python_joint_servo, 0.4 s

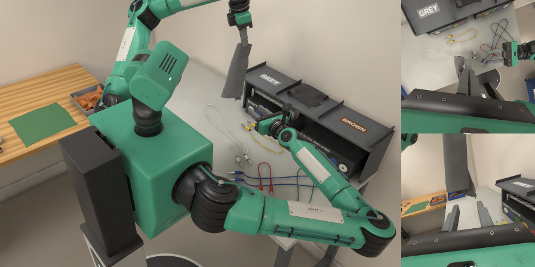R joints 76 47 -83 121 125 -6 -44, 525 23 1130, 21 98 -4, 98 -22 -3, 37. L joints 128 33 -88 90 117 -101 31, 552 133 1353, 17 -11 -98, -52 -86 1, 2. Torso joints 643. Base. Camera -308 -653 1891, 49 59 -64, 77 -64 0
right.servo_j([1.318, 0.816, -1.449, 2.106, 2.180, -0.110, -0.763])
right.gripper.move(0.037)
left.servo_j([2.228, 0.583, -1.536, 1.568, 2.038, -1.763, 0.533])
left.gripper.move(0.002)
torso.move(0.643)
base.move(0.000, 0.000, 0.000)

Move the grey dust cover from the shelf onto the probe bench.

right.servo_j([1.356, 0.807, -1.466, 2.093, 2.182, -0.126, -0.742])
left.servo_j([2.189, 0.588, -1.489, 1.541, 2.064, -1.779, 0.219])
left.gripper.move(0.000)
torso.move(0.641)
